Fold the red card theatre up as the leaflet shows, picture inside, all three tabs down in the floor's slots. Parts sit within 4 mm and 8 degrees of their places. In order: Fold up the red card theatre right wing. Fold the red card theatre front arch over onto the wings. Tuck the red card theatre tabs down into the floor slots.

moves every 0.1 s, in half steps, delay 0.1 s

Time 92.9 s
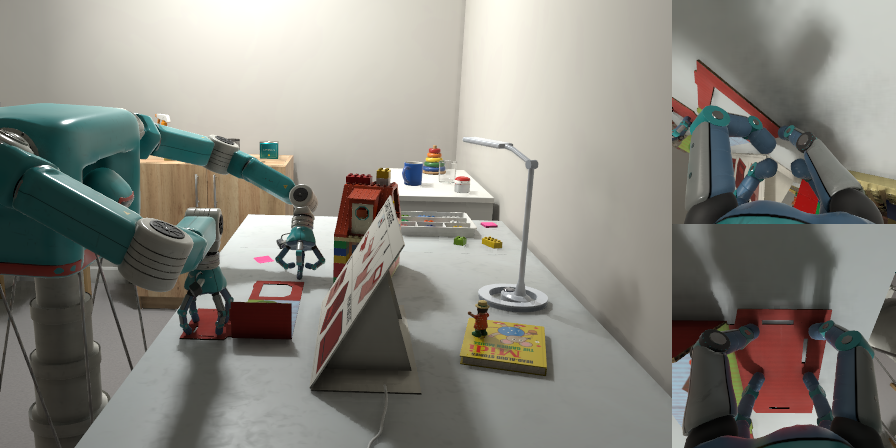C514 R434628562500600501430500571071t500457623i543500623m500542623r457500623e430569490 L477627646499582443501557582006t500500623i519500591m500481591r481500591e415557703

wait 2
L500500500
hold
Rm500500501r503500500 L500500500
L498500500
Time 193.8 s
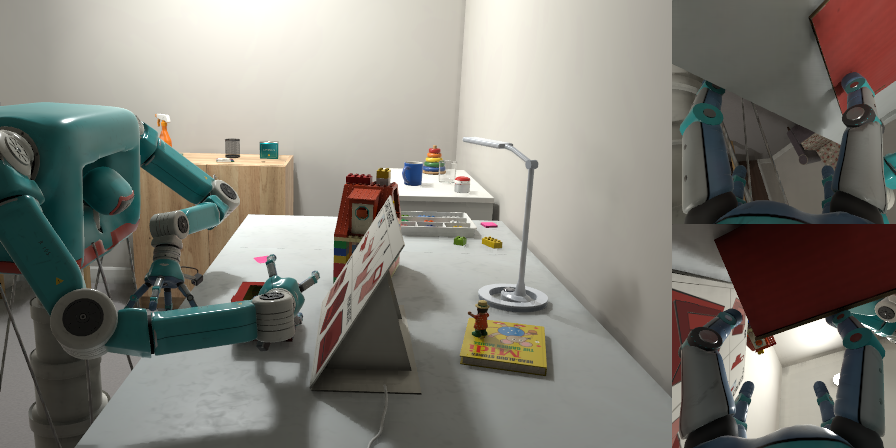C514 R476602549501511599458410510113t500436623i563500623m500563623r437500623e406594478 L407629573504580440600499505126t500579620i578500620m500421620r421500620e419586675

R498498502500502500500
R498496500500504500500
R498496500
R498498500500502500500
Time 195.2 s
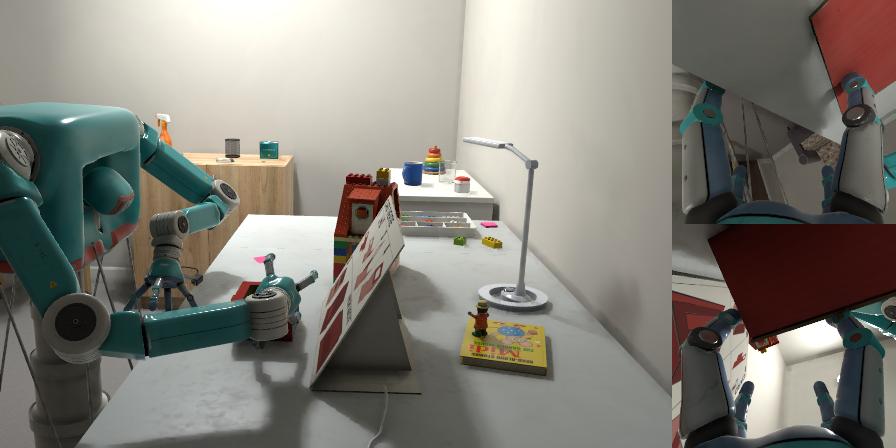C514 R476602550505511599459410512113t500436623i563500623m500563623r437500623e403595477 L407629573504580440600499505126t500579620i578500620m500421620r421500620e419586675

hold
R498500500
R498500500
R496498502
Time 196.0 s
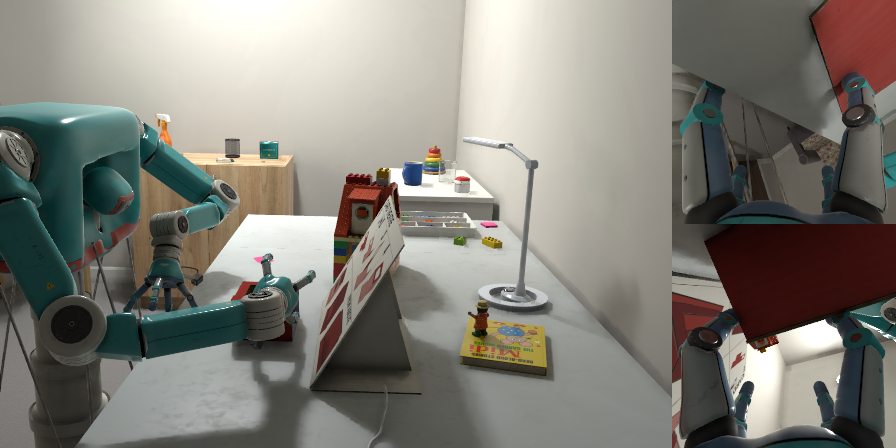C514 R474602550506511599457411512113t500436623i563500623m500563623r437500623e402596476 L407629573504580440600499505126t500579620i578500620m500421620r421500620e419586675

R492492500500500494500e492508502
R490492500500500494500
R490492500500500492500t500501501
R492490500500500492500
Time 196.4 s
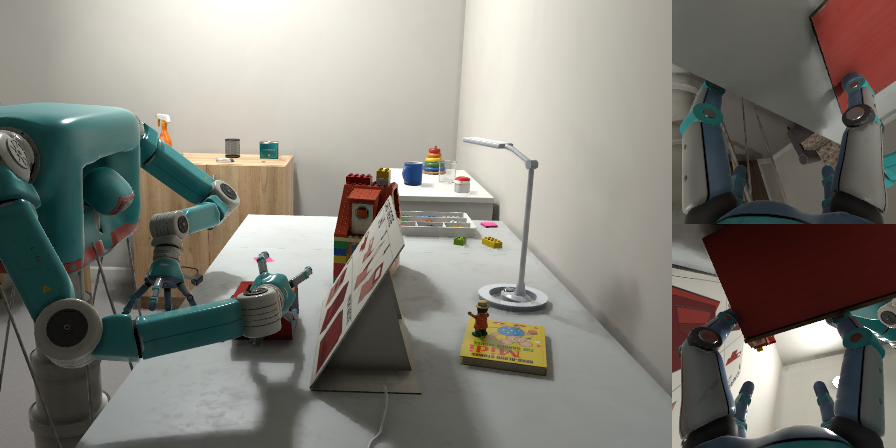C514 R473601550507511599452413513113t500436623i563500623m500563623r437500623e400597476 L407629573504580440600499505126t500579620i578500620m500421620r421500620e419586675

R492492500500500494500
R494494498500500496500
Lt500479507
R498496500
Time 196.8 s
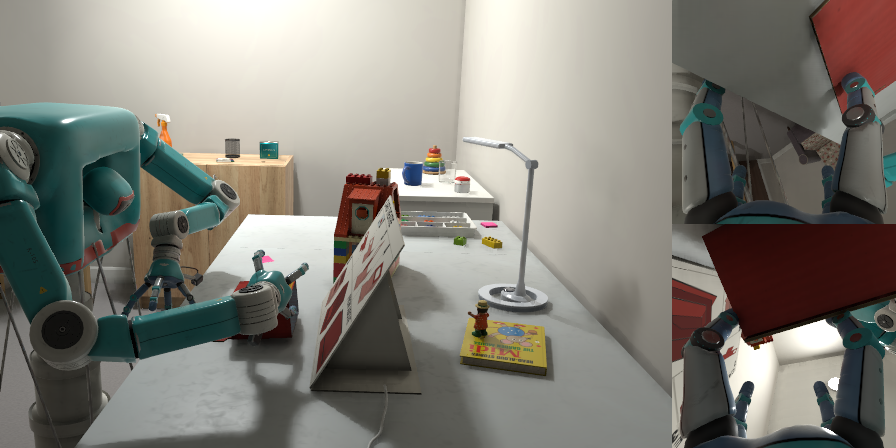C514 R472600550507511599450415513113t500436623i563500623m500563623r437500623e399597475 L407629573504580440600499505126t500579620i578500620m500421620r421500620e419586675

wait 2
R498498500500500498500
R496498500i500500499
R496498500500500496500t500502500
R496498498
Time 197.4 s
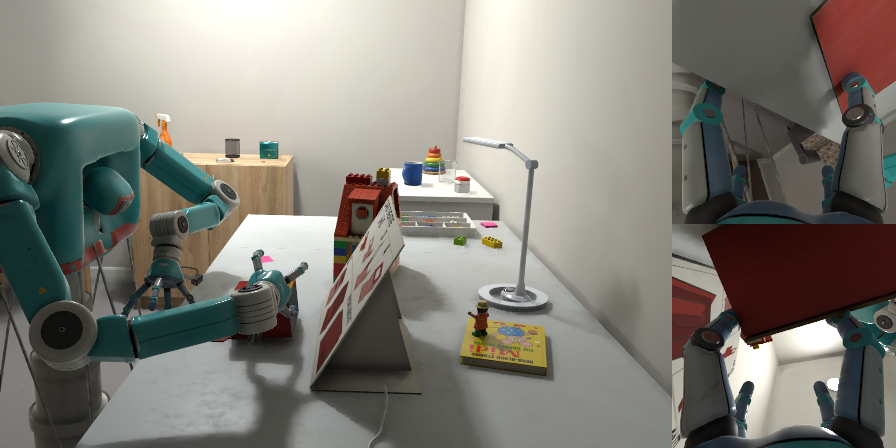C514 R471600550507511599449415513113t500436623i563500623m500563623r437500623e399598475 L407629573504580440600499505126t500579620i578500620m500421620r421500620e419586675

R494496500500500496500
R494496500500500496500i501500500
R494496502500500496500
R494496502498500494500i501500501
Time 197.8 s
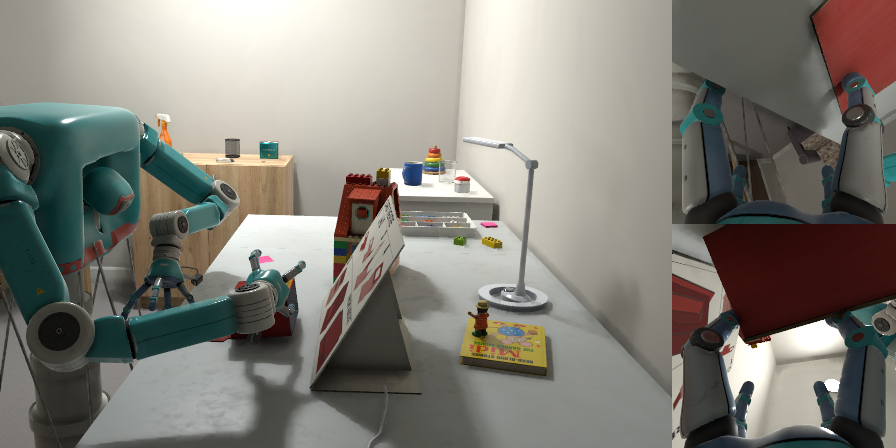C514 R471599550507511599446417513112t500437623i563500623m500563623r437500623e398598475 L407629573504580440600499505126t500579620i578500620m500421620r421500620e419586675

R492494504498500494500
R492494504500502496500t500501500
R492494502500502494500
R492494500498500494500
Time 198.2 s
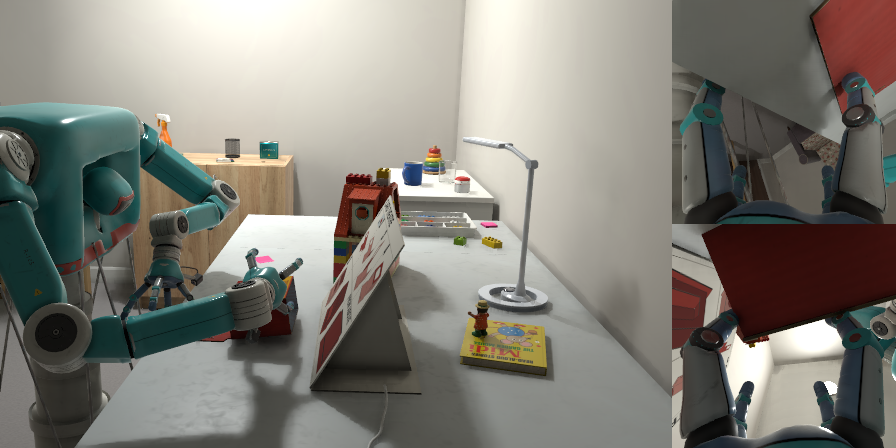C514 R469599551509511599443419514113t500437623i563500624m500563623r437500623e397598474 L407629573504580440600499505126t500579620i578500620m500421620r421500620e419586675

R492494502498500494500t500501500
R492494504498502494500
R490494502498502494500
R490494502500502494500
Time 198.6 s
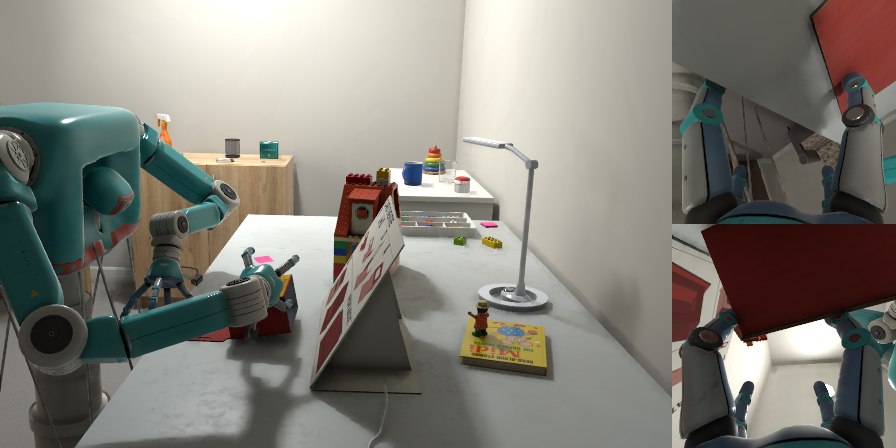C514 R468598552510513599439422516113t500436623i563500624m500563623r437500623e395599473 L407629573504580440600499505126t500579620i578500620m500421620r421500620e419586675

R492494502500502494500i502500499
R492494502498502494500t500502501
R490494502498500494500 Lt500480507
R490496502498500494500
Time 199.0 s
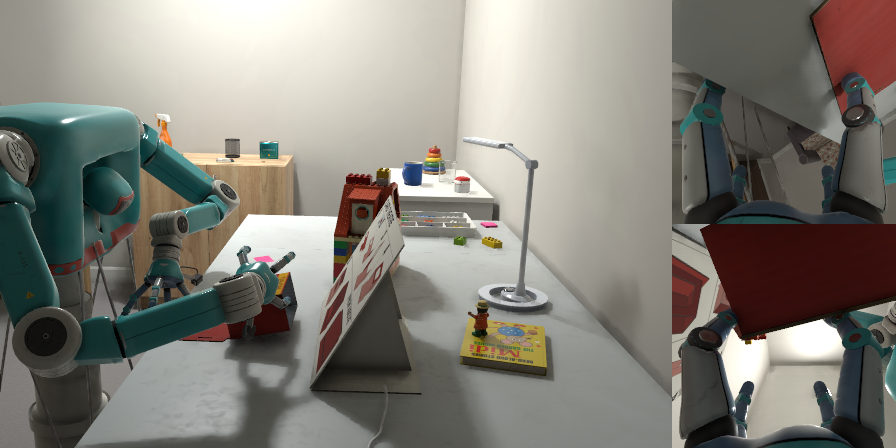C514 R466597552512513598435426518114t500436623i563500623m500563623r437500623e394599472 L407629573504580440600499505126t500579620i578500620m500421620r421500620e419586675

R492496502498502494500t500503501
R492494502500502494500
R492494502500502496500
R492496502498502496500
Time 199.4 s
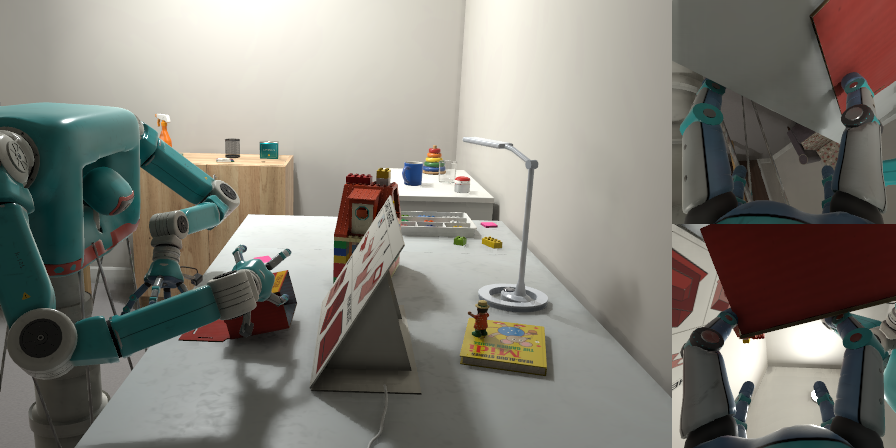C514 R465596553513514598433429519113t500436623i563500623m500563623r437500623e392600471 L407629573504580440600499505126t500579620i578500620m500421620r421500620e419586675

R492496502498502494500i502500499
R492496502t500503500
R494496502500500496500
R494498502498502494500i502500500 Lt500481506
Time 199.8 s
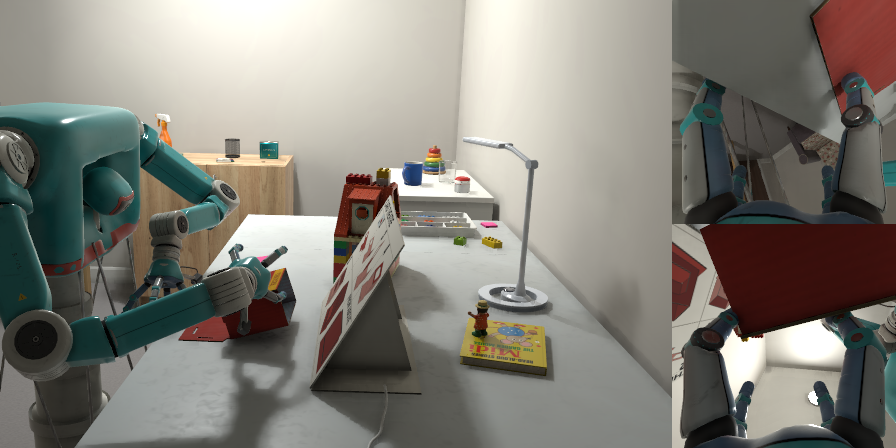C514 R463595553514515598430431521113t500437623i563500623m500563623r437500623e391600471 L407629573504580440600499505126t500579620i578500620m500421620r421500620e419586675

R492498504
R492498504498502496500
R496498502
R496498502500502498500
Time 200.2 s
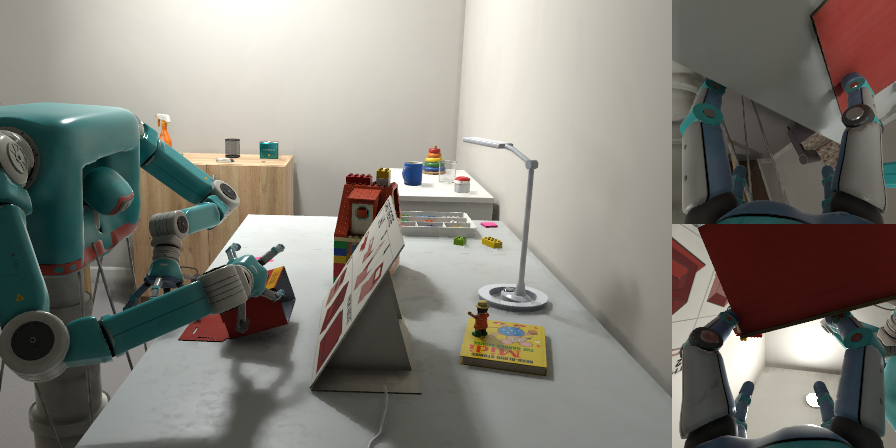C514 R462595554516516597428434522113t500437623i563500623m500563623r437500623e390600470 L407629573504580440600499505126t500579620i578500620m500421620r421500620e419586675

R496498502500502498500t500503501
hold
hold
R496498498500500498500
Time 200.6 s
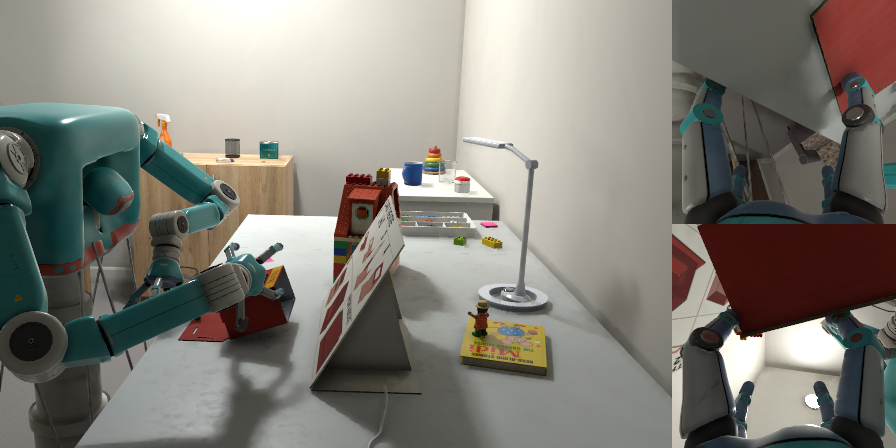C514 R462595554517516597428435523113t500437623i563500623m500563623r437500623e390600470 L406629573504580440600499505126t500579620i578500620m500421620r421500620e419586675

R492496498500500494500
R490496500500500494500t500503500
R488496500500500492500
R488496500500500492500
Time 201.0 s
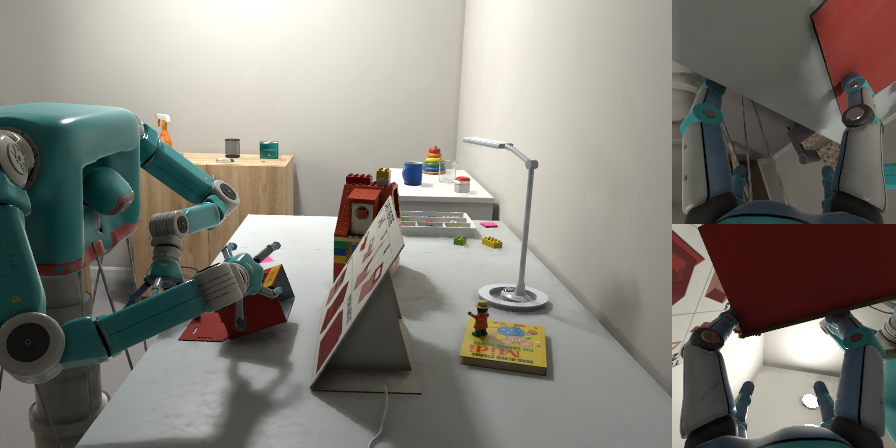C514 R460594554517515597426437523113t500437623i563500623m500563623r437500623e388601469 L406629573504580440600499505126t500579620i578500620m500421620r421500620e419586675

R488496498500502492500
R488496498500502492500 Lt500482506
R486496498500502490500i502500500
R486496500500500490500
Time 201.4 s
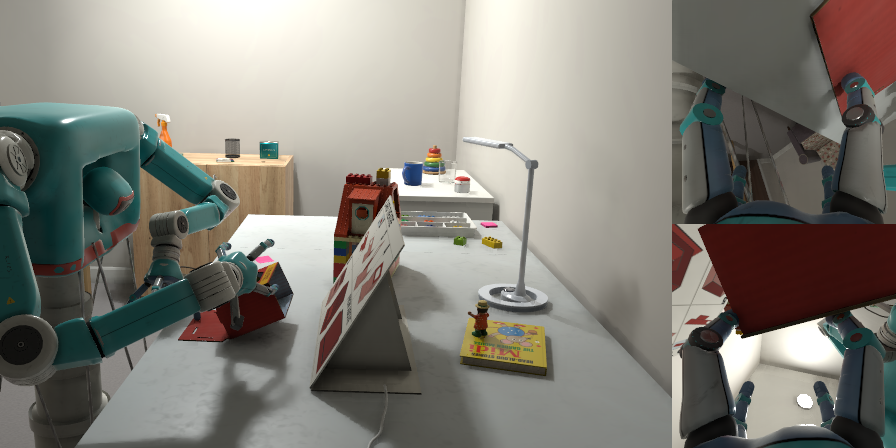C514 R458594554519514597422442523112t500437623i563500623m500563623r437500623e385601469 L406629573504580440600499505126t500579620i578500620m500421620r421500620e419586675

R486496500500500490500
R486498500500502490500
R484498498500502488500
R484498498500502488500t500502501
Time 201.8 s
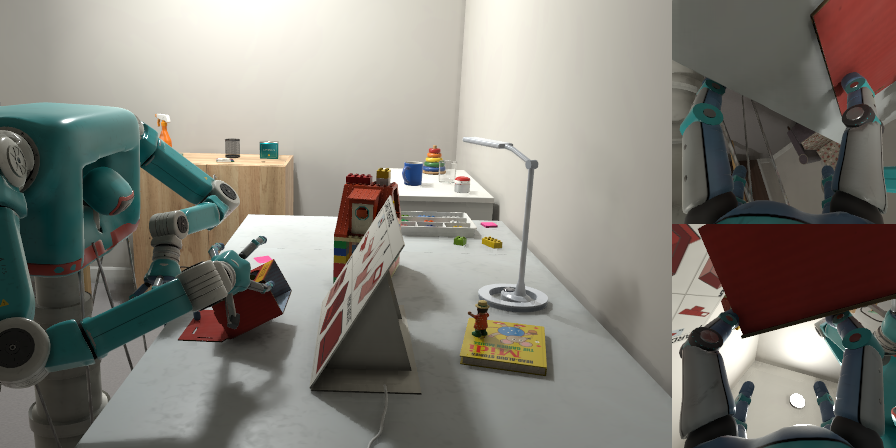C514 R455593554520513597418449524112t500437623i563500623m500563623r437500623e382602468 L406629573504580440600499505126t500579620i578500620m500421620r421500620e419586675

R484498500500502488500e478510506
R484498500500500488500
R484498500500500488500
R484498500502502488500
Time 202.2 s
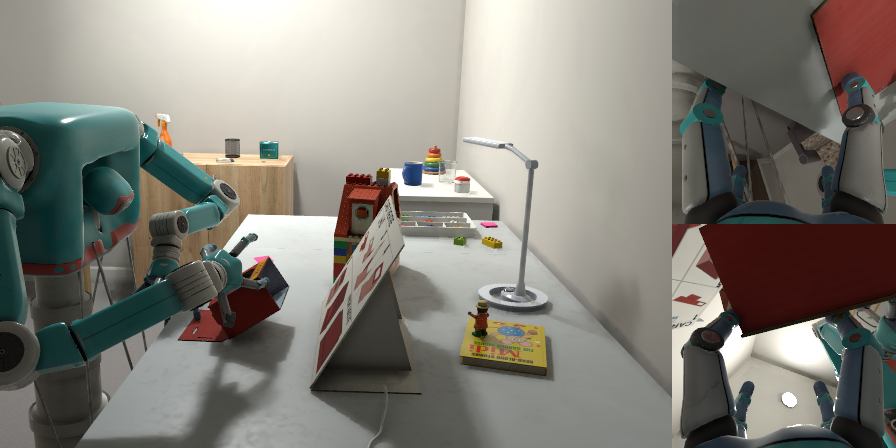C514 R452592554521511597413456524113t500437623i563500623m500563623r437500623e378604469 L406629573504580440600499505126t500579620i578500620m500421620r421500620e419586675

R484498500502502488500
R482498500500502488500
R484498500500502490500
R484498500500500490500
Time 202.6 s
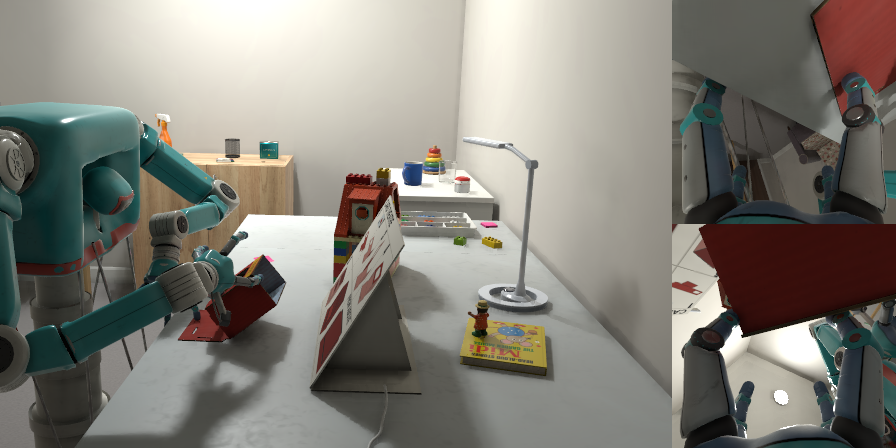C514 R448592554523509597410464525112t500437623i564500623m500563623r437500623e374605469 L406629573504580440600499505126t500579620i578500620m500421620r421500620e419586675

R486500500500500488500i501500499
R486500498502502488500t500502500
R486500498502502490500
R486500500500500490500
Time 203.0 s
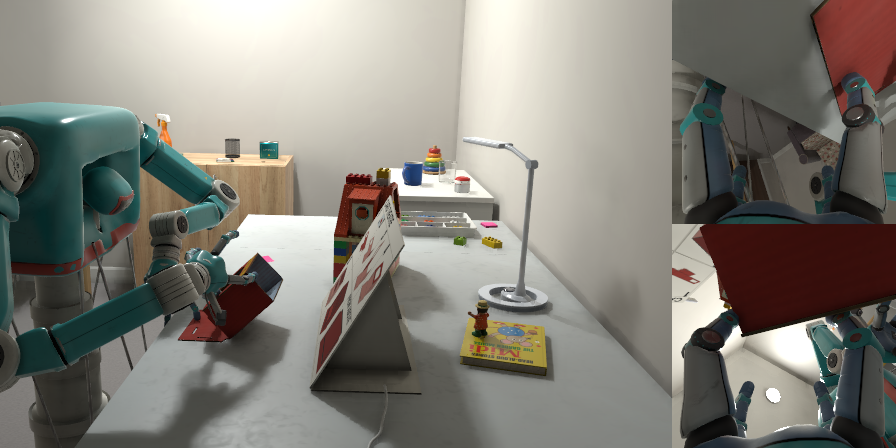C514 R445592554524507597407472525113t500437623i564500623m500563623r437500623e370606469 L406629573504580440600499505126t500579620i578500620m500421620r421500620e419586675

R486502500500500490500
R488502500500500492500
R488502500502502492500i501500500
R488502500502502492500
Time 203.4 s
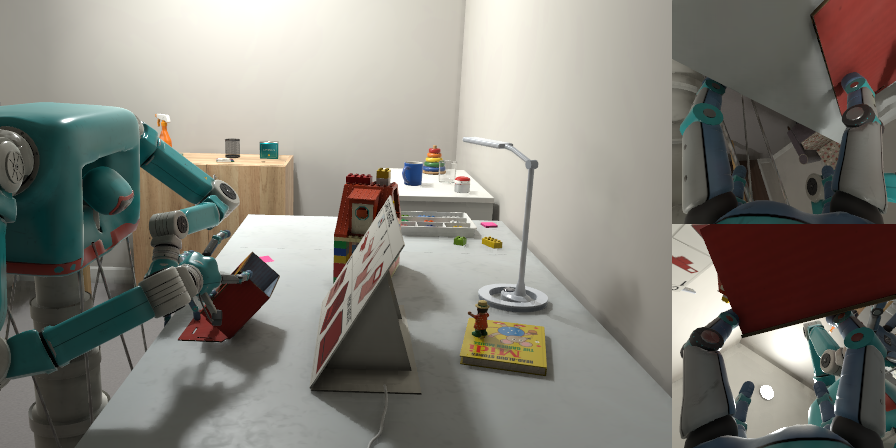C514 R442593554524506597406478525113t500437623i564500623m500563623r437500623e366607470 L406629573504580440600499505126t500579620i578500620m500421620r421500620e419586675

R490502500500500494500
R492502500500500494500 Lt500483506
R494502500
R496500500502502498500i500500501
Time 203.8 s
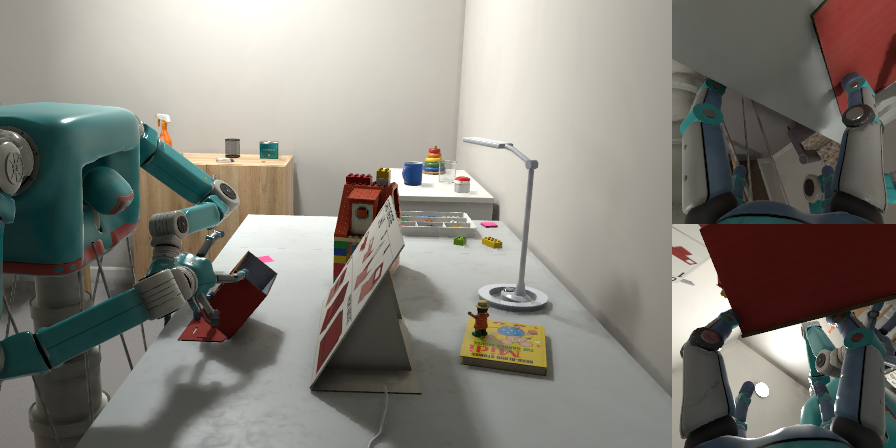C514 R440593554525504597405484525113t500437623i564500623m500563623r437500623e364607470 L406629573504580440600499505126t500579620i578500620m500421620r421500620e419586675

hold
R500500500500500500500
hold
Ri500500499
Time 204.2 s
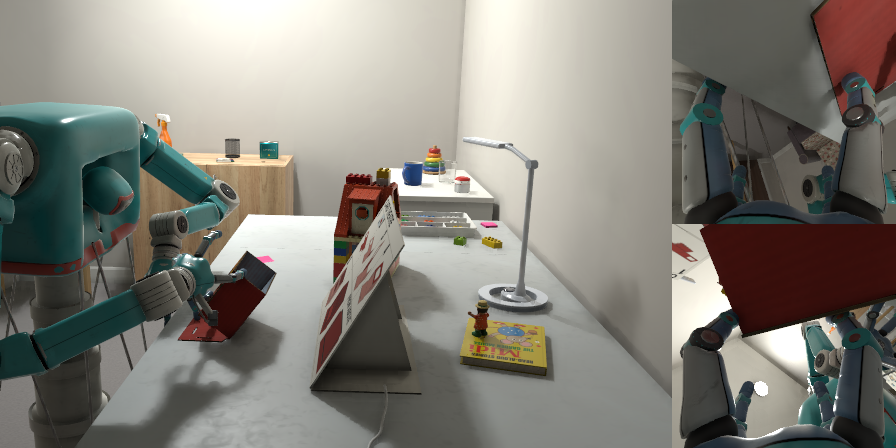C514 R440593554525504597405484526113t500437623i563500624m500563623r437500623e364608470 L406629573504580440600499505126t500579620i578500620m500421620r421500620e419586675

L494514502
L494510502
L496506502
L496502500
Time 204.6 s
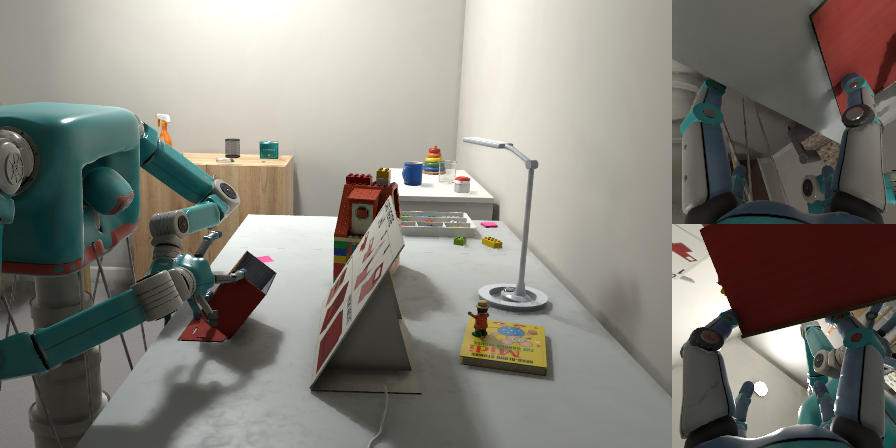C514 R440593554525504597405485526113t500437623i563500623m500563623r437500623e364608470 L407629573503580441600500505126t500578620i578500620m500421620r421500620e419585675

L496498500
L494494500
L496488502t500489504
L498482502t500494502
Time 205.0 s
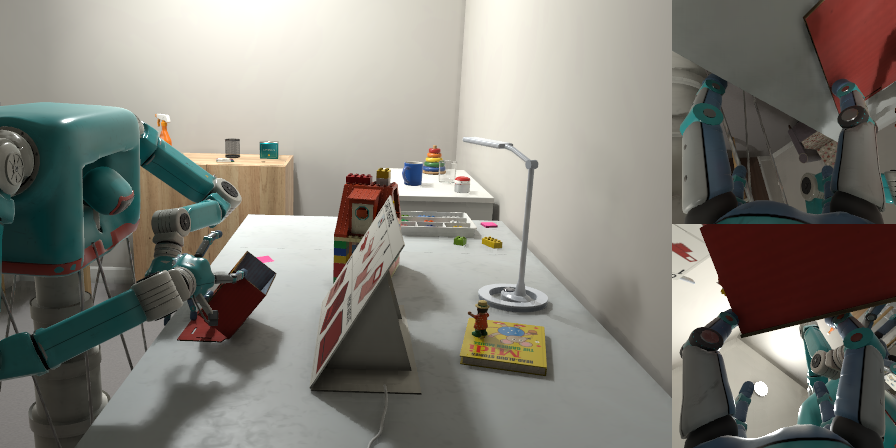C514 R440593554525504597405484526113t500437623i562500623m500563623r437500623e364608470 L406627573500581441600503505126t500566625i578500620m500421620r421500620e420584675

Ri502500500 L500478500t500502499
L500476500t500512496
L500476504t500513495
L500478508t500511496e510484504
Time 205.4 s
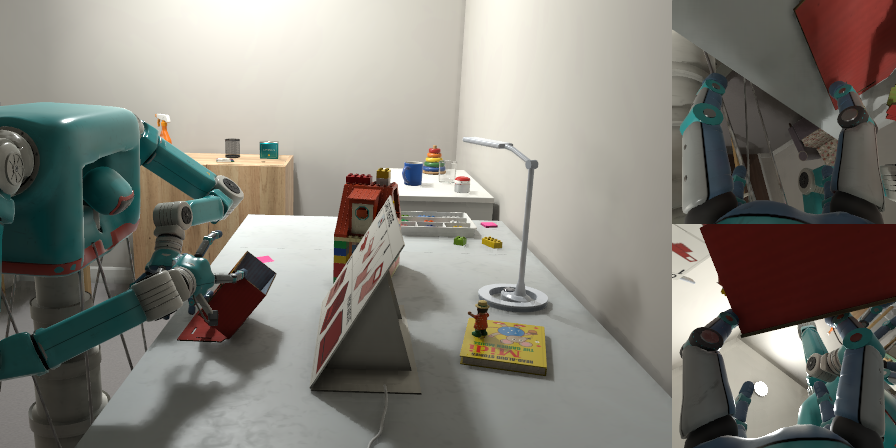C514 R440593554525504597405484526113t500437623i563500623m500563623r437500623e364608470 L406622573499581441600505505126t500573622i578500620m500421620r421500620e422582675

Ri502500500 L502478508
L502478508
R498500500500500498500 L502478510
R496500500 L500478512
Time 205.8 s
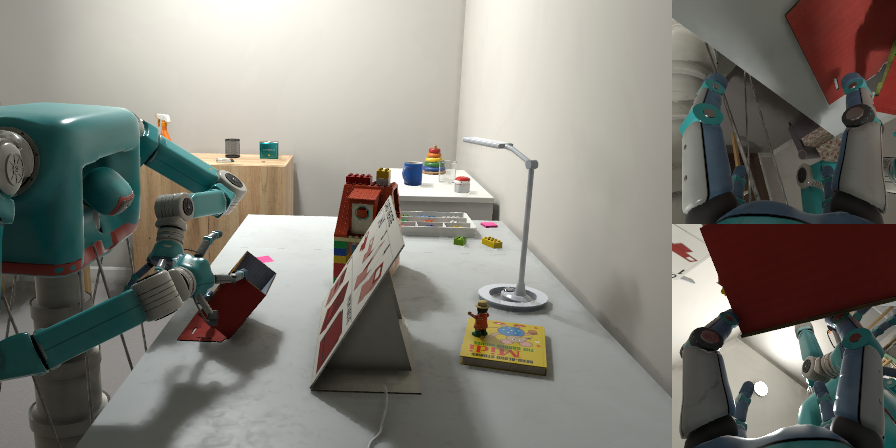C514 R440593554525504597404485525113t500437623i562500624m500563623r437500623e364608470 L407618575499581441600505505126t500579620i578500620m500421620r421500620e424579677

R494500500500500496500i503500499 L502478514
R492502500500500494500 L504480516
R492502500500502494500 L504480518
R492504502500502494500 L504482520
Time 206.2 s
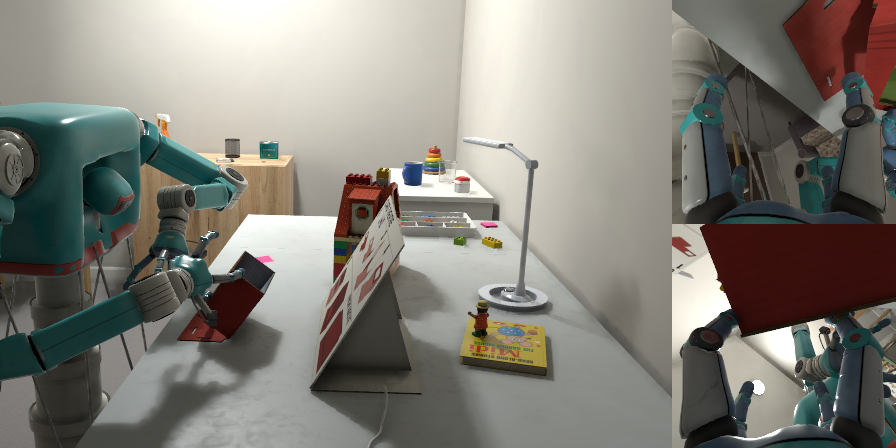C514 R438593554526503597404489526113t500437623i563500623m500563623r437500623e362608471 L408614579499581441600505505126t500579620i578500620m500421620r421500620e424575681

R490504500500500494500 L504484522
R490504500500500494500 L506484524e500474526
R490504500502500492500i504500499 L508486526
R490504500502500492500 L510488526
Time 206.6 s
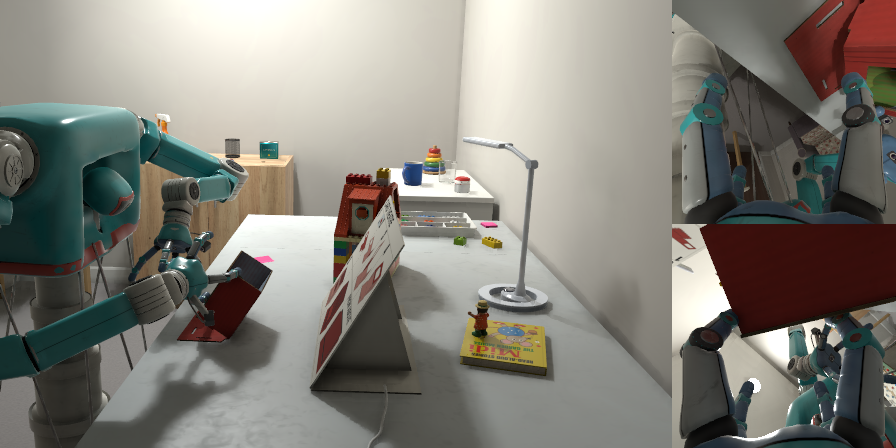C514 R436594555526501597404494526113t500437623i563500623m500563623r437500623e359609472 L409611584499581441600505504126t500579620i578500620m500421620r421500620e424570686

R490502500500502492500 L513490528
R488502500500502492500 L513490528
R488504500500500492500 L515490530
R488506500500500492500 L515492532
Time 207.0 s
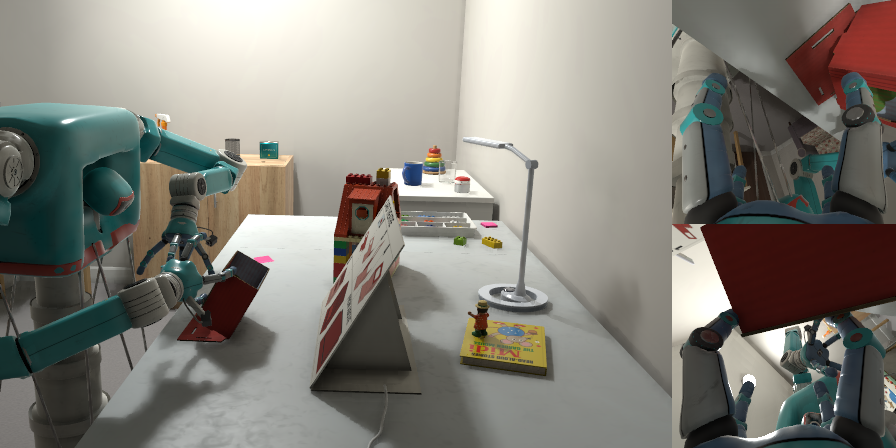C514 R434595555526500597403500526112t500437623i563500623m500563623r437500623e356609472 L413609590499581441600505505126t500579620i578500620m500421620r421500620e421565693

R490506500500500492500 L517494534
R490506498500500492500 L519494534e485464532
R490506498500500492500 L521494532
R488506500500502490500 L521494532
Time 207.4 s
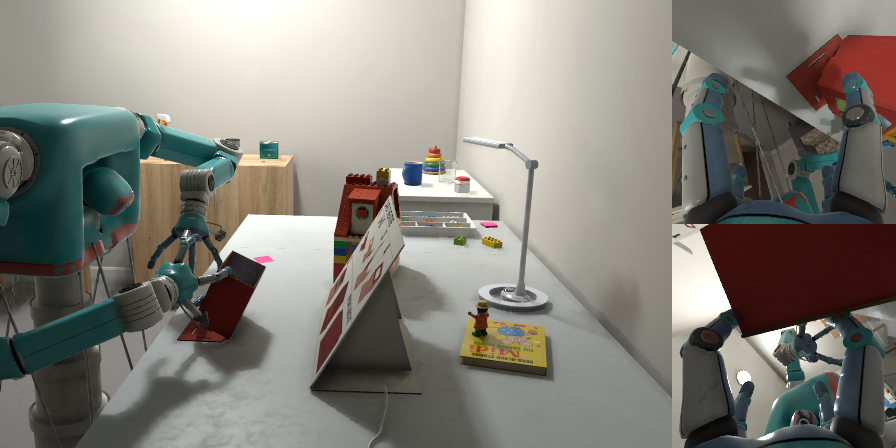C514 R432596555526499597404506526113t500437623i563500623m500563623r437500623e353609473 L416608596499581441600505505126t500579620i578500620m500421620r421500620e419559699

R490506500502502490500 L523494534
R490506500502500492500 L523496534
R490506500500500492500 L523498532
R490506500500500492500 L523498530
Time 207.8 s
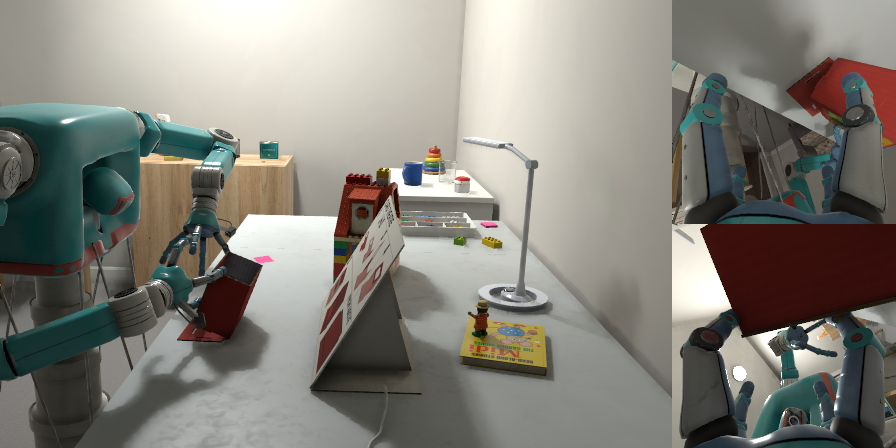C514 R429597555526496596404513526112t500437623i563500623m500563623r437500623e349610475 L422607604499581441600505505126t500579620i578500620m500421620r421500620e413551707

R490506500500500492500 L523500530
R492506500500500492500i503500500 L525500530
R494506500500500494500 L523500530
R494506498500502494500 L520500526
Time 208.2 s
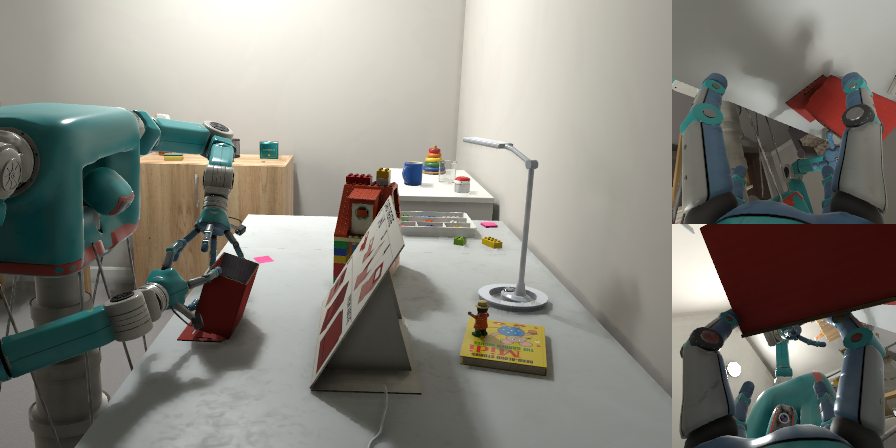C514 R427598555525495597405519526112t500437623i564500623m500563623r437500623e347610476 L427608611499581441600505504126t500579620i578500620m500421620r421500620e410547710

R494506500500502494500 L512500516e496484504
R494506500502500494500 Le500494500
R494506500502500494500
R494506500500500494500i502500499
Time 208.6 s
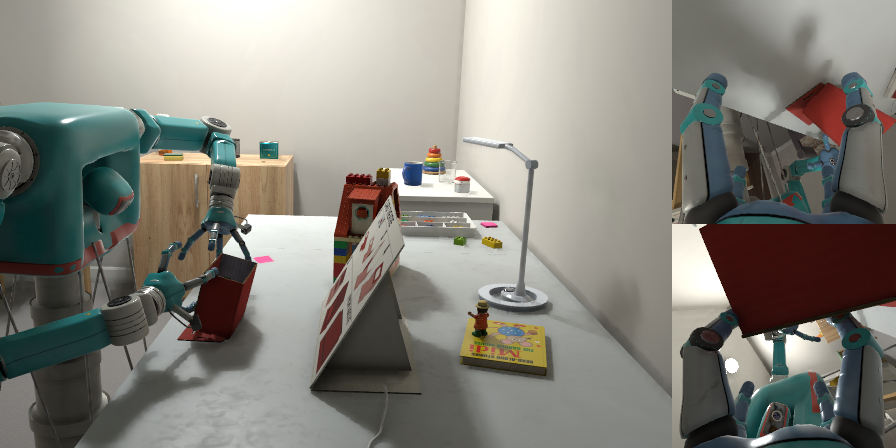C514 R425599555526493596407524526112t500437623i564500624m500563623r437500623e344610478 L429608613499581441600505504126t500579620i578500620m500421620r421500620e409545711

R496506500500500496500
R496504498500500496500
Rt500501501
hold
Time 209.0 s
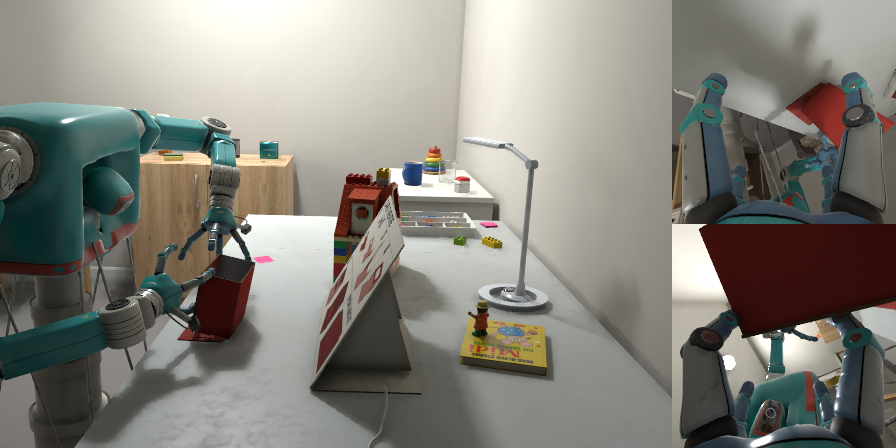C514 R424600555525492597407527526112t500437623i564500623m500563623r437500623e343610478 L429608613499581441600505505126t500579620i578500620m500421620r421500620e409545711

R502500500i501500499
hold
Rt500502500
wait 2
Ri501500500 L500500500
hold
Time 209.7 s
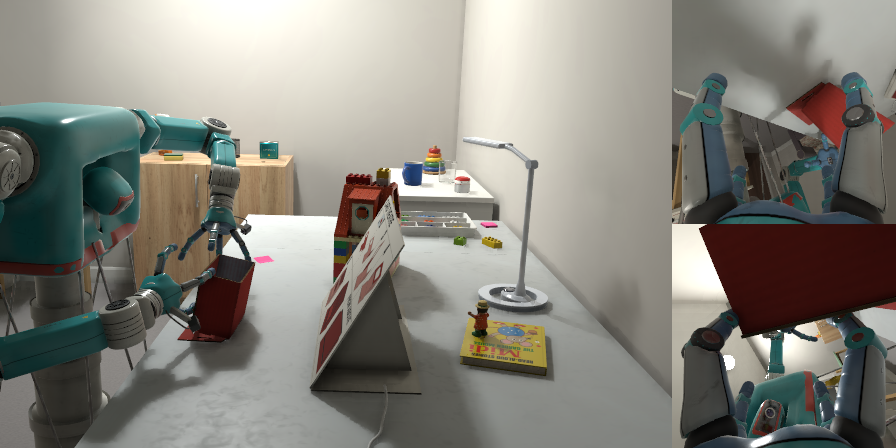C514 R424600555525492597407527526113t500437623i564500623m500563623r437500623e343610478 L429608613499581441600505504126t500579620i578500620m500421620r421500620e409546711

hold
hold
R500500500t500501500 L500490500502500500500t500488503i492500503m500508503r509500503
R498502500500502500500 L500482498504502500500t500484503i488500503m500512503r512500503
R498502500500502498500 L502480498506502500500t500486502r511500503
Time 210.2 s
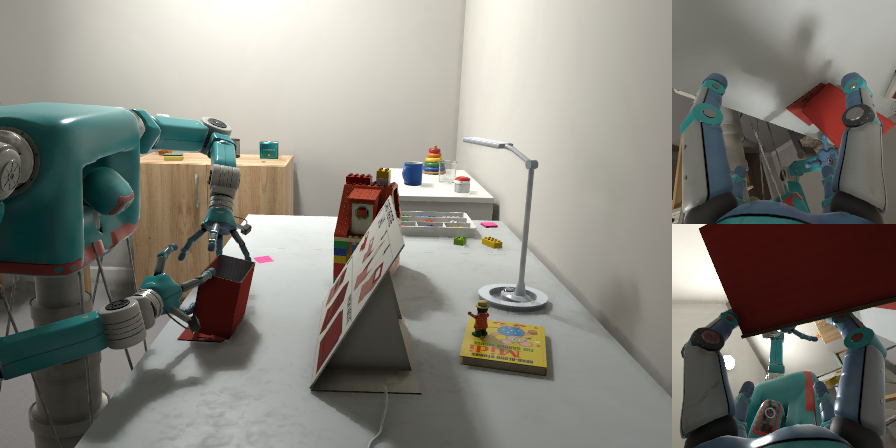C514 R424600555525493597407527526113t500437623i564500623m500563623r437500623e343610478 L429607613498581442600505504126t500574622i575500621m500424621r425500621e410545711

R498502500500500498500 L502480498506500500500t500496500i489500501m500511501r511500501
R496502500500500498500i500500501 L502478496506500498500t500501500i487500500m500514500r513500500
R496502500500500496500 L502478496506502498500t500504500i488500500m500513500r513500500
R496504500500500496500 L502478496506502500500t500513497i488500500m500513500r512500500
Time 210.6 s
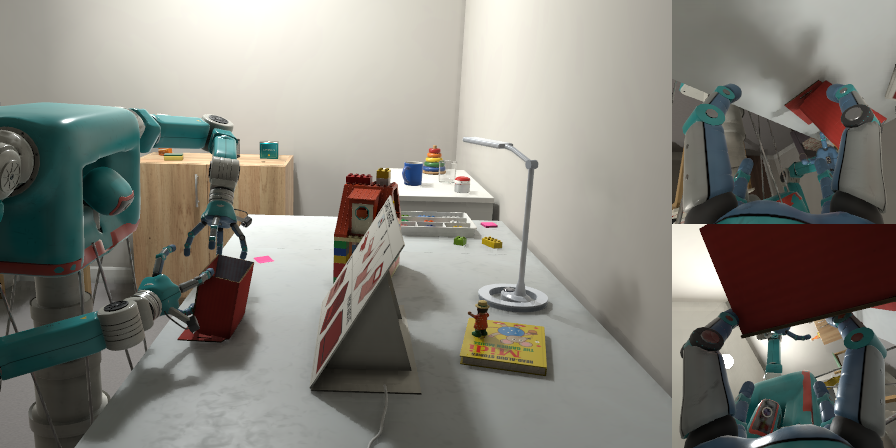C514 R423601555525492596408529526113t500437623i564500623m500563623r437500623e342610479 L429604612499584445600504504114t500565623i562500623m500437623r438500623e411543710

R494504500500500496500 L504478494508502500500t500508499i499500501m500502501r502500501
R494504500500500496500t500502500 L504478492508502500500t500488502i487500500m500514500r514500500
R494504498 L506478492508502500500t500490502i497500500m500504500r504500500
R496502500500500498500 L506478490508500500500t500484501m500504500
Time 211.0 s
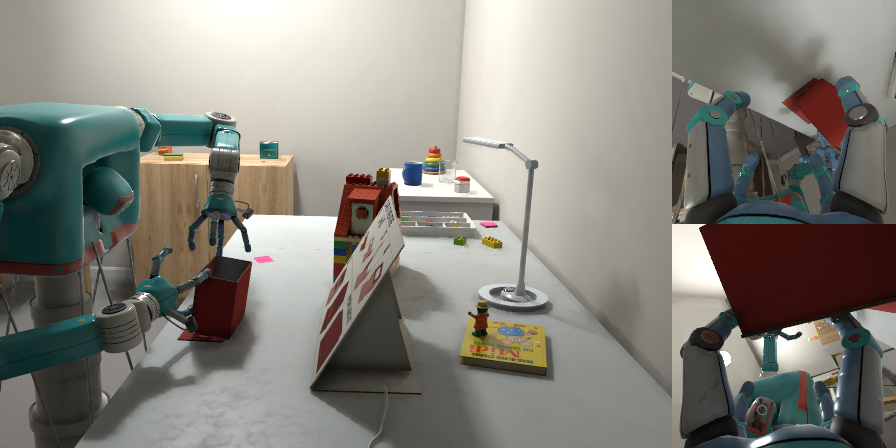C514 R422602555525491596409533526113t500437623i564500624m500563623r437500623e340610479 L430599611498587450600504503103t500567624i551500624m500451623r450500623e416540707

R496502500500500496500 L504478486508500498500t500488499i498500500m500501500r501500500
R496504500500500496500i499500499 L506480486510502498500t500487499m500501500
R494504500 L506482486510502500500i496500500m500504500r504500500
R496502500500500498500t500501500 L508482486510502500500t500486499i476500496m500523496r524500496
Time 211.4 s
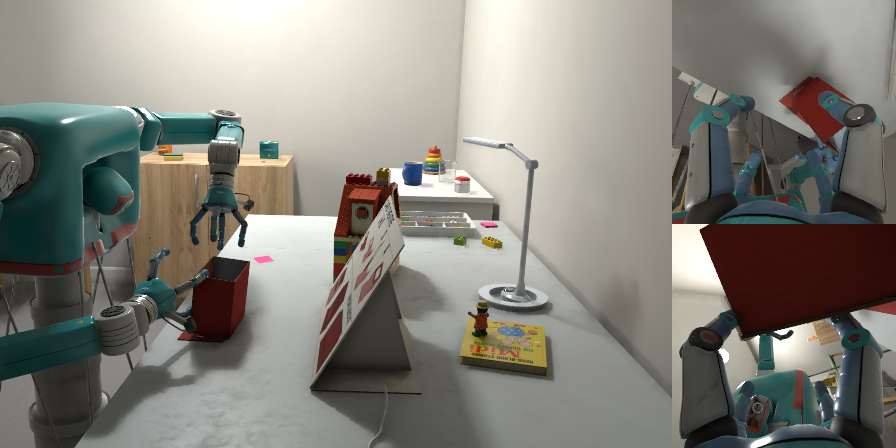C514 R421603555525491596410536526112t500437623i563500624m500563623r437500623e340610480 L431595609499590456600502502087t500553623i548500623m500453623r452500623e420538703

R496502500 L508482484508502498500t500499500i499500500m500499500r500500499
L508486484508502500500t500494500i493500499m500506499r506500499e525482472
Ri501500500 L506488484510502500500t500503500i511500501m500488501r488500501e526486474
L506488484510502500500t500501500e524494474
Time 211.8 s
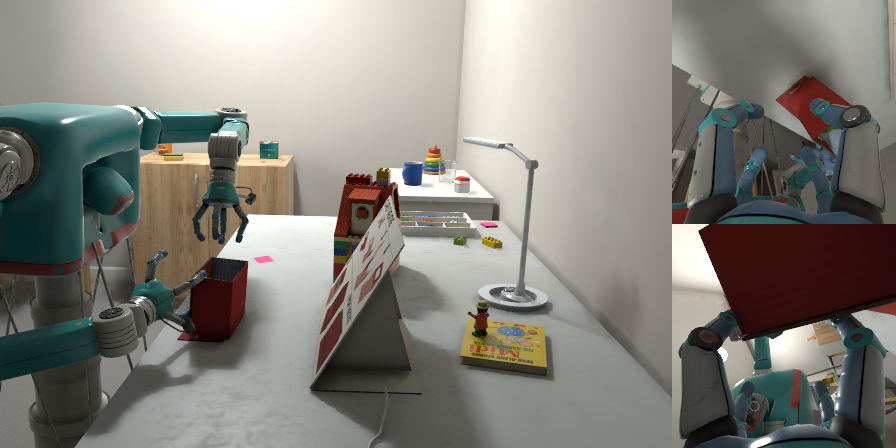C514 R420603555524491597411537526113t500437623i562500623m500563623r437500623e339610480 L433592605498593463600502501071t500545623i539500623m500461623r461500622e427535696

L508490484508500498500e522490474
Rt500501501i501500500 L508492484508502498500i504500500e521490472
L508494484510502500500m500499500
L508496486510502500500
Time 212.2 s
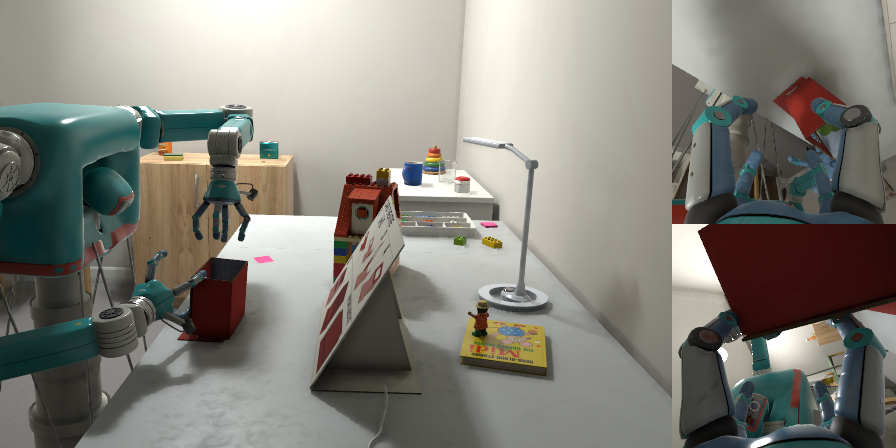C514 R420603555524491597411537526113t500437623i563500623m500563623r437500623e339610480 L435590602499595469600501499079t500546623i546500623m500454623r454500623e431533689

L508498486508502500500
L506498484508502498500
L506502484508500498500
L506504486506500500500
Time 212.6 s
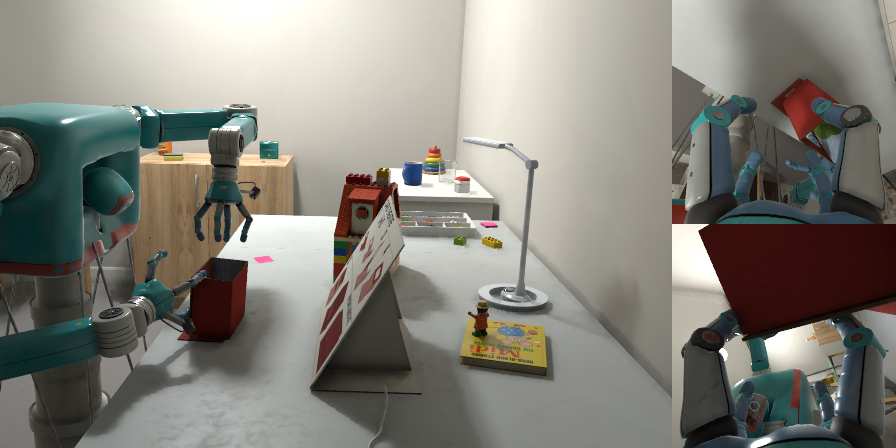C514 R420603555524491597411537526113t500437623i563500623m500563623r437500623e339610480 L436591599499597476600500498080t500546623i546500623m500453623r453500623e435533683

Rt500501500 L506504488506500500500
Ri501500500 L506506488506502500500
L504508488506502500500
L502510490
